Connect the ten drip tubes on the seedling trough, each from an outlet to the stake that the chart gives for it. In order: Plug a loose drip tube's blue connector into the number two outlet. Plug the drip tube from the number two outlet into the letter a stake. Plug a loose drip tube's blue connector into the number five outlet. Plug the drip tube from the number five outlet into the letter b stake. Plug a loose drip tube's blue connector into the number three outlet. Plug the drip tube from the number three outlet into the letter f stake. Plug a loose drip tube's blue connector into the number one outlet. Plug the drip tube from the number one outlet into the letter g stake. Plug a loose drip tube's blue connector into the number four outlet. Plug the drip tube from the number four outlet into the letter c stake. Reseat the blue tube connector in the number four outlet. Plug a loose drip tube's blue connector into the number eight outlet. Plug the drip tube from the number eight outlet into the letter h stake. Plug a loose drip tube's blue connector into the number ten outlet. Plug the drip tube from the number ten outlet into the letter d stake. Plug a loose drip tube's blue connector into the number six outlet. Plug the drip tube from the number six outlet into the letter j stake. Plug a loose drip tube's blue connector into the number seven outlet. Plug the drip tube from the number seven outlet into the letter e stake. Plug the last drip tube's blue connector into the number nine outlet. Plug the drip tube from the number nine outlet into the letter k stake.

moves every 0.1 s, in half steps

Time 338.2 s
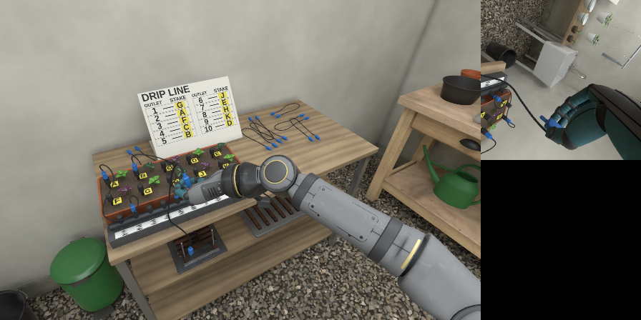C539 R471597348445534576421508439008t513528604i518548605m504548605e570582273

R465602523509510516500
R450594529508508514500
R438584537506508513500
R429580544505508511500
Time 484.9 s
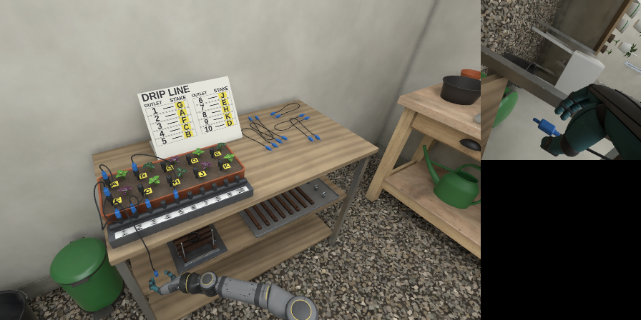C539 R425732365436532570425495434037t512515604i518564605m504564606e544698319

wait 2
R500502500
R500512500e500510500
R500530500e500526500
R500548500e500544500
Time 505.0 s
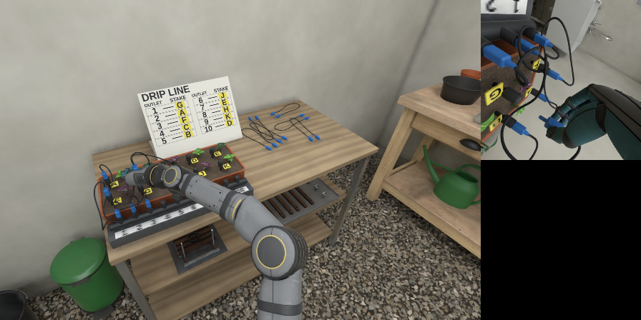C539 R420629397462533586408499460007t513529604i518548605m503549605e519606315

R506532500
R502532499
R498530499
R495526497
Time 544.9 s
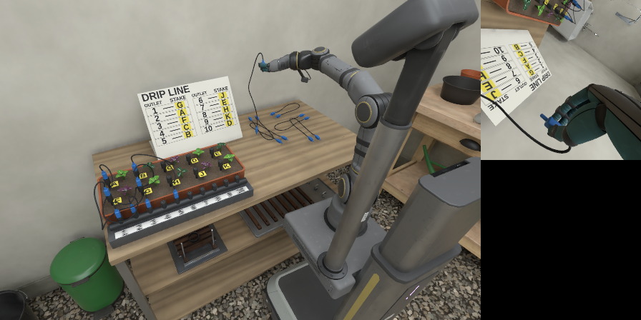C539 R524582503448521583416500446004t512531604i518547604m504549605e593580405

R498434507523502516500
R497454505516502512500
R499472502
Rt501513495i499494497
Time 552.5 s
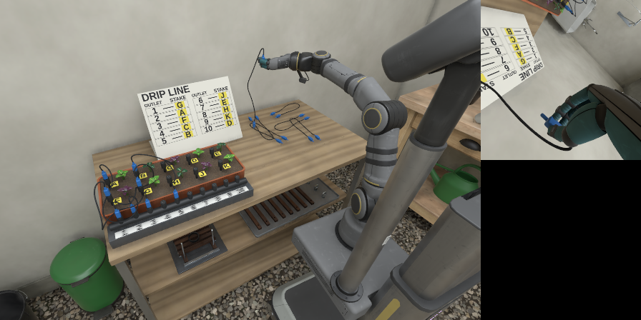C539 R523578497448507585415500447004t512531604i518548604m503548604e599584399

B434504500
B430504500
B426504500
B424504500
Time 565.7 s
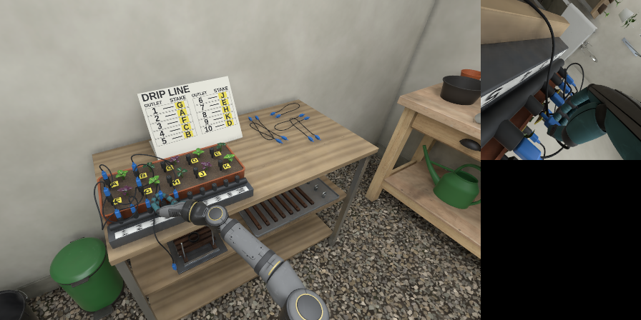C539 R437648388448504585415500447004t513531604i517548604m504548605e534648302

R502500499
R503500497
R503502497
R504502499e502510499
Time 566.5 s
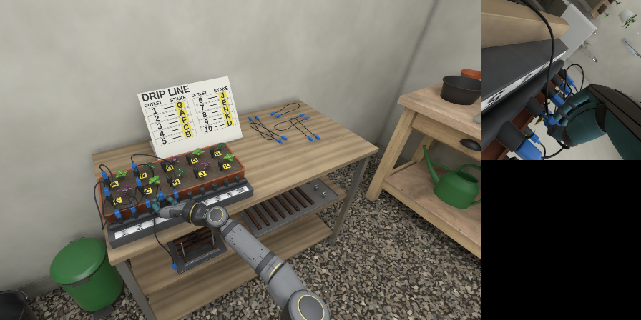C539 R438649388448504585415500447004t513531604i517548604m504548605e534649302

hold
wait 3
R502500499
R502502499t499512495
R502504499
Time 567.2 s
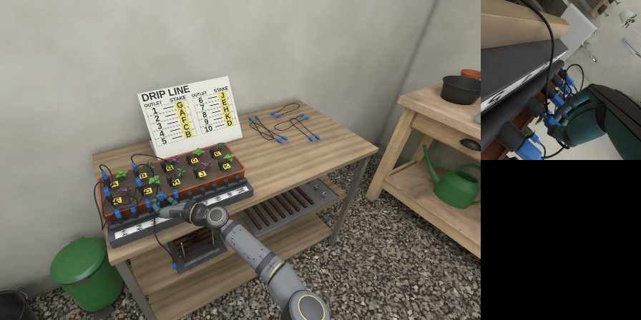C539 R438649388448504585415500447004t512531604i517548604m504548605e534649301

R502504499
R502504499
R502504499
R500506500
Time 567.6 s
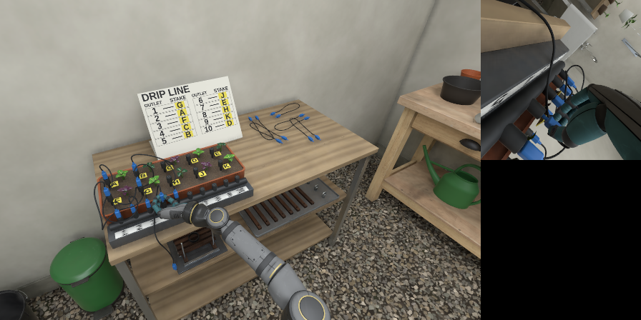C539 R438650388448504585415500447004t512531604i517548604m504548605e535649301

R500506500
hold
hold
hold
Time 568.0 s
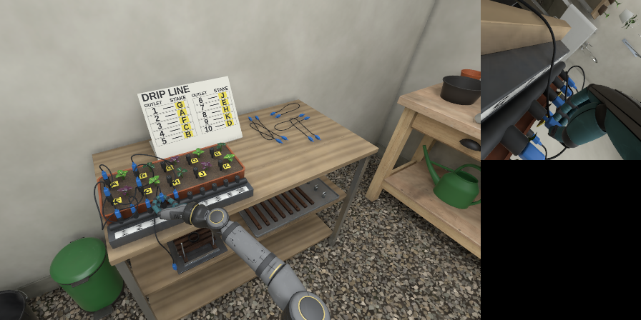C539 R438650388448504585415500447004t511531604i517548604m504548605e535650301

Rt502515494i500492497m500493497
R500504500t503517493i500491496
R500506500i500490496
Rt503517493m500492496
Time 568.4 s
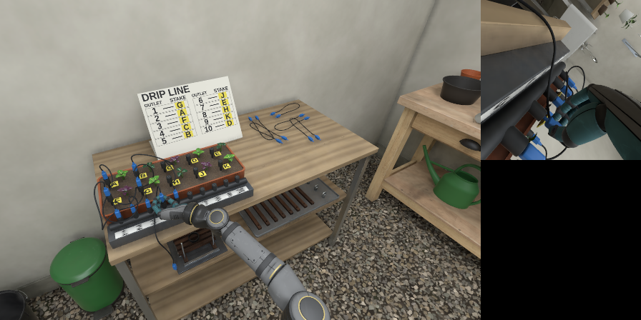C539 R438650388448504585415500447004t511532603i518547604m504548605e535650301

R501508502
R501508502
R501510502
R501510502
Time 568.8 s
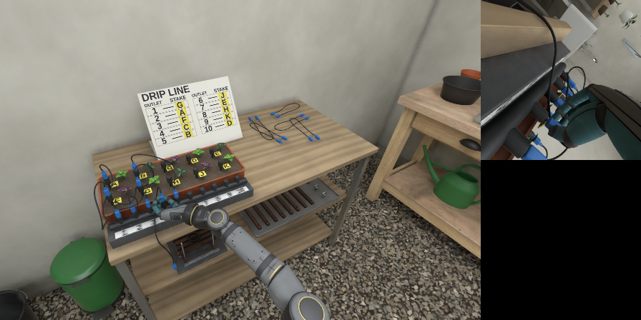C539 R438651388448504585415500447003t511532603i518547604m503548605e534651301

R501510502
R501510502
R501512502
R501512502
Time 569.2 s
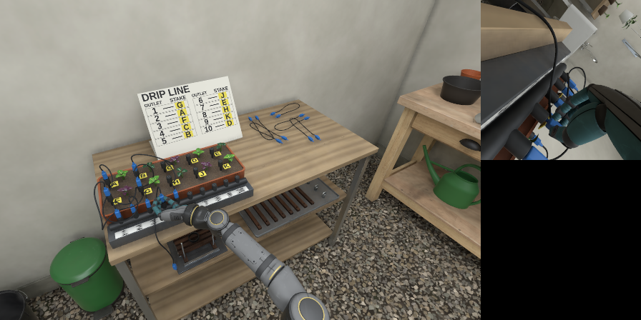C539 R438652388447504585415500447003t510532603i518547604m503548605e534651301

R501514502t505518493i499491496m501493497
R501514502
R501514504
R501514504t508518493
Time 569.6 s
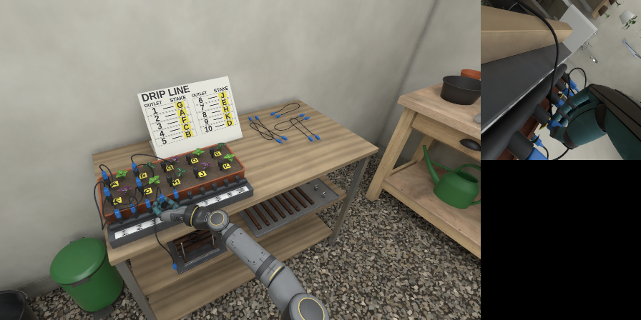C539 R438652388447503585415500447004t509532603i517547604m503549605e534652301

R501514504
R501516504
R501516504
R501516502
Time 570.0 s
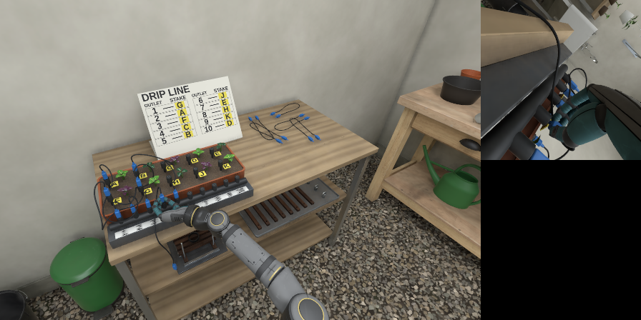C539 R438653388447503585415500447004t510532603i517548604m503549605e534652301

hold
hold
Rt509518493i500490496m500492496
hold
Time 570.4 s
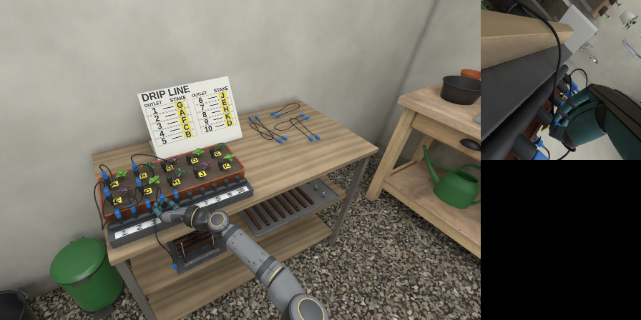C539 R438653388448503585415500448003t511532604i517546604m503549605e534652301

hold
hold
hold
hold
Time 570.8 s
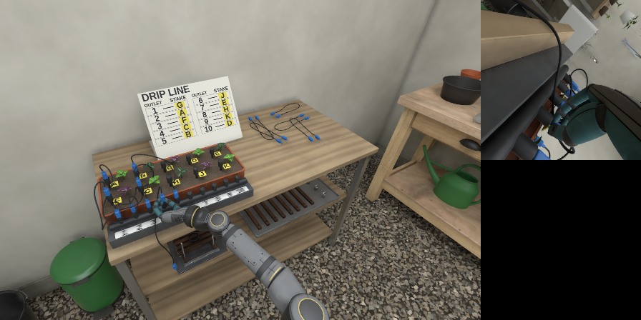C539 R438653388448503585415500448003t512532604i517546604m502549605e534652301

R499504502
R499500502t504513495i500494497m501494497
Rt501504498i500498499m500498499
Rt500499500i500501500m500501500
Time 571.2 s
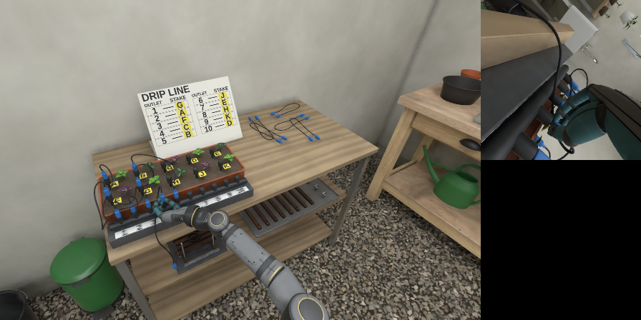C539 R438653388448504585415501448004t512531604i517547604m502549605e534652301

Rt500499500i500501500m500501500
R500500500t500498500i500502500m500502500
Rt500498500i500503501m500502500
Rt500497500i500505501m500503500
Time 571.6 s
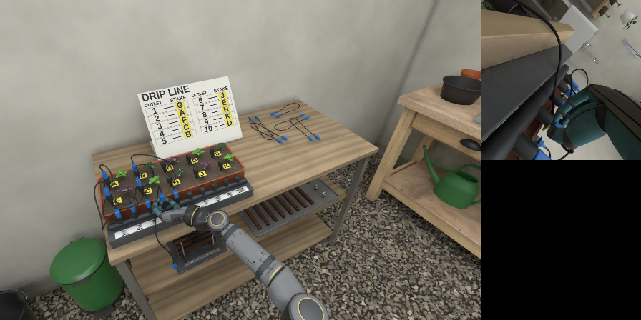C539 R438653388448504585415500448008t512529604i517548604m502552605e534652301

Ri500505501
Ri500505501
Ri500504500
Ri500502500
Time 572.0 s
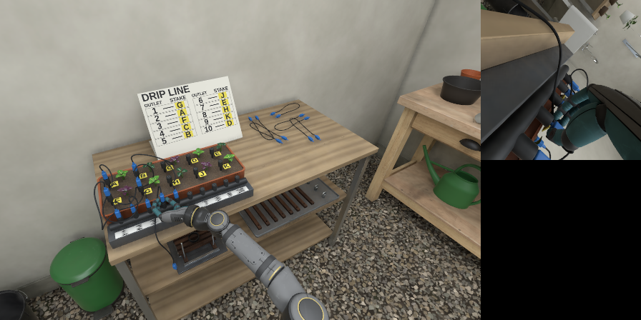C539 R438654388448504585415500447014t512527604i517553604m502554605e534652301

Rt500499500i500499500m500501500
Rt501498501m501501500
Ri501500501
hold
Rt500499500
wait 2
R499494502
R497488503
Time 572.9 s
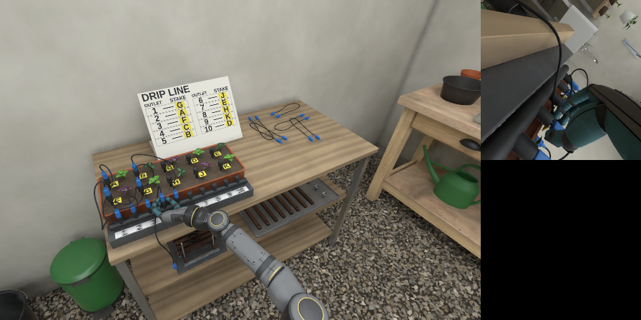C539 R438653388448504585415500447017t513525604i518554605m503555605e534652301

R495486504
R495488504
hold
hold
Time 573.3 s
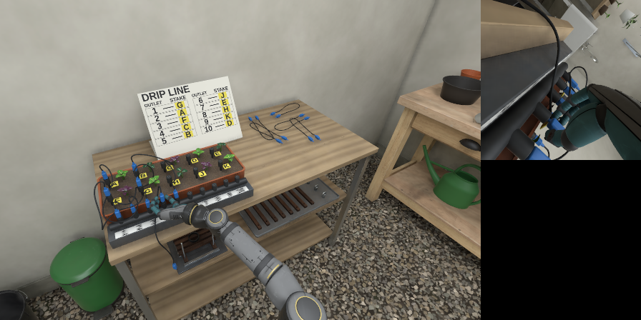C539 R437652389448504585415500447017t513524604i518554605m503555605e533651301

Ri500501500
hold
Rm501500500
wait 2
R503496497
R505492496
hold
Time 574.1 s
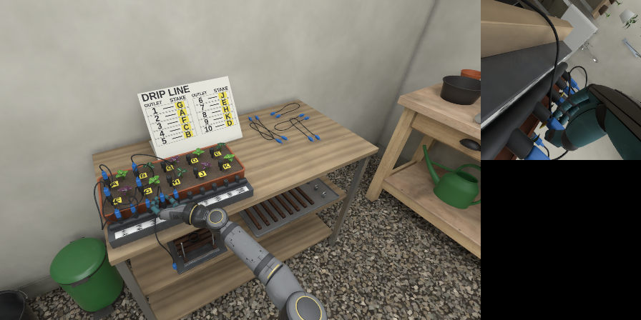C539 R437652389448504585415500447017t513525604i518555605m504555605e533651301

hold
hold
hold
Rt500505500i500495500m500495500
hold
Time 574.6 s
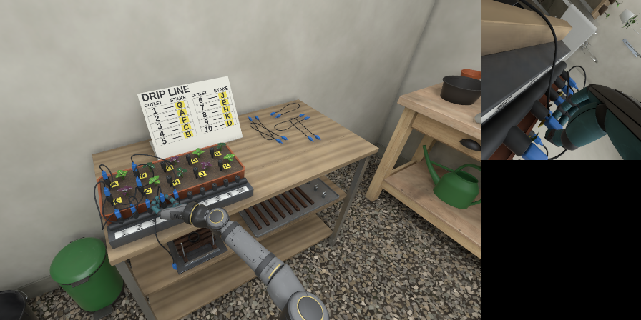C539 R438651388448504585415500447013t513526605i518553606m504552606e534650301

Rt500505500i500495500m500494500
Rt500500499i500496500m500494500
Rt500504499i500497499m500498499
Rt501511497i499494498m500498498
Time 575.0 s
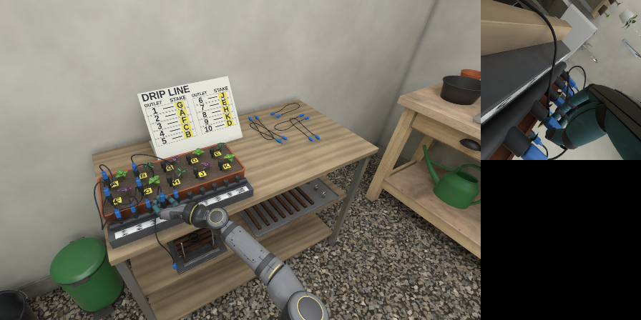C539 R438651388448504585415500447010t513527605i518550606m504549606e534650301

Rt502518494i499491496m500497497
Ri499490496m500496498
Rt502517494i499489496m500494498
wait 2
Rt502520492i500487495m500493497
R502500499t502521491i500486494
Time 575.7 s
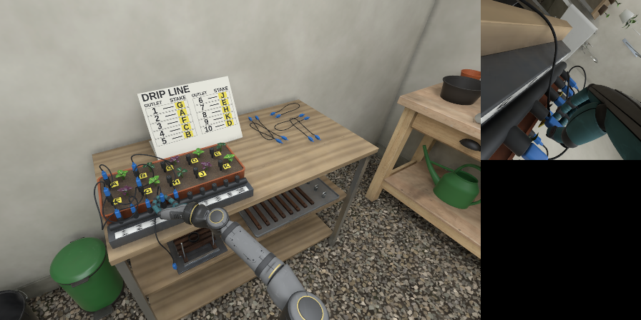C539 R438651388448504585415500447008t513529604i517549605m504549605e534650301

R502502499
R502504499
R500506500
R500508500
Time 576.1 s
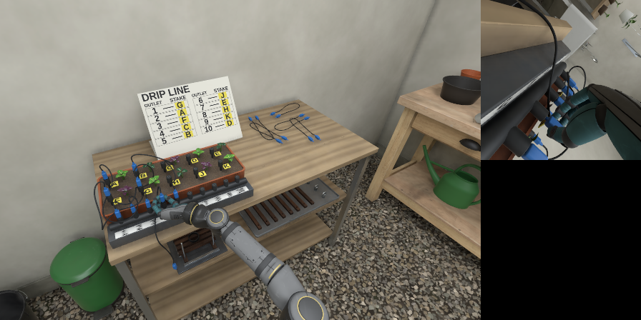C539 R438651388447504585415500447007t512529604i518549605m503550605e534650301

R500508500
R502510499
R502512499t504521492m501492496
R502512501
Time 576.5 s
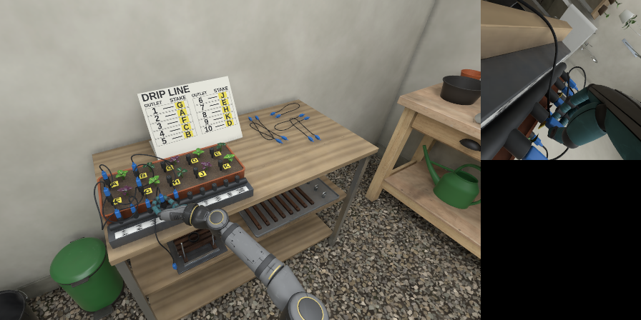C539 R438651388447503585415500447007t511530604i518549605m503550606e534651301

R502514501
R501514502
R501514502t507521491
R501500502500500500500
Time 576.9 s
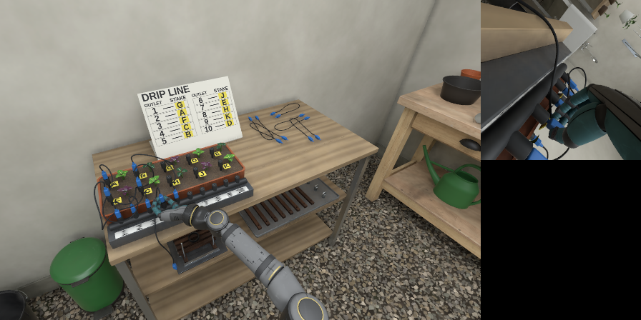C539 R438652388447503585415500447007t509530604i518549605m504550605e534652301

hold
hold
hold
hold
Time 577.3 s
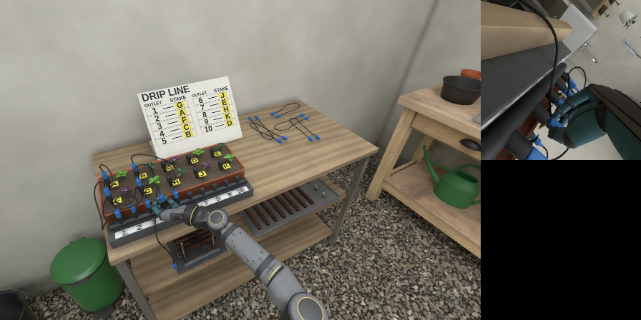C539 R438652388447503585415500447007t510529604i518549605m504550605e534651301

Rt508521491
R501502502499500498500
R501504502
R501508502
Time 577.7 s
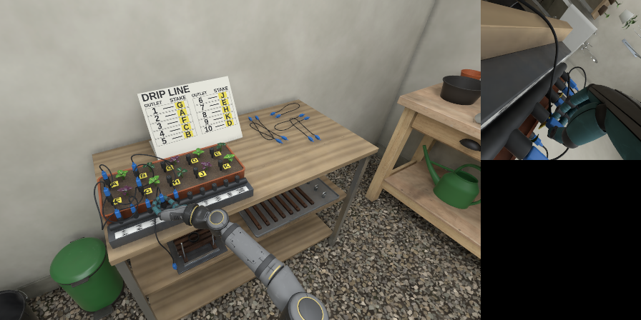C539 R438652388447503585415500447007t511529604i518549605m504550605e534651301

R501510502
R501512502
R500514500
hold
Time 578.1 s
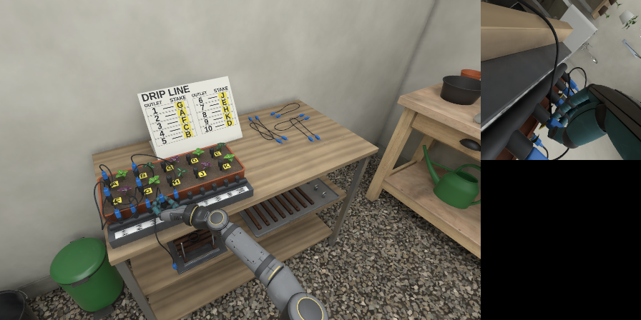C539 R438652388447503585415501447007t510529604i518549605m504550605e534651301

R501516502t509521491
R501516502
R501518502
R501520502
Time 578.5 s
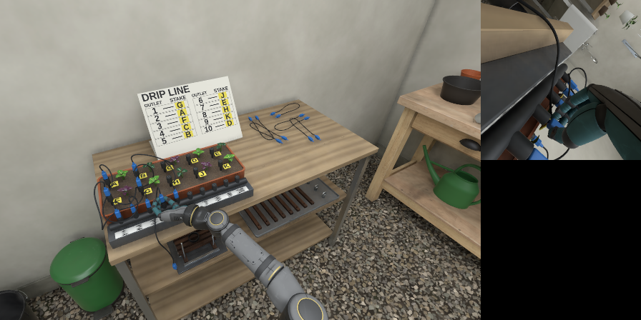C539 R438652388447503585415500447007t510529604i518549605m504550605e534652301

R501520502
R501520502t510521491
hold
R501520502
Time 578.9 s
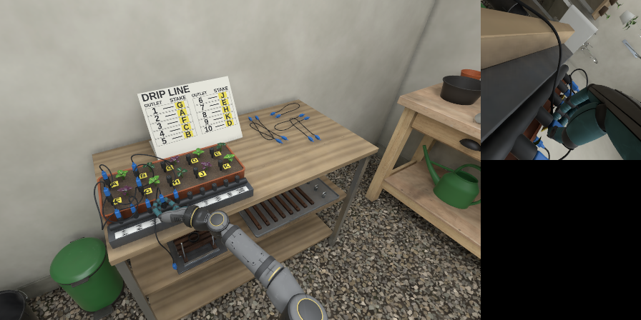C539 R438654388447503585415500447007t512529604i518549605m504550605e534653301

hold
hold
hold
R501502502
R501492502
